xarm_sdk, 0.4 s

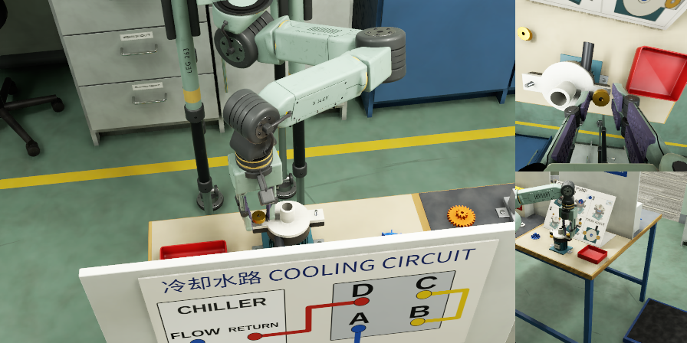R 696 -54 120, 0 0 -100, 11 -99 0, 33. Camera 1504 -140 1115, -67 8 -73, 17 98 -5
arm.set_servo_cartesian([695.9, -53.9, 119.6, 179.8, 0.2, 6.1])
arm.set_gripper_position(235)

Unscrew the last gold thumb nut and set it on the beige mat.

arm.set_servo_cartesian([696.0, -53.8, 119.9, 180.0, 0.1, -44.5])
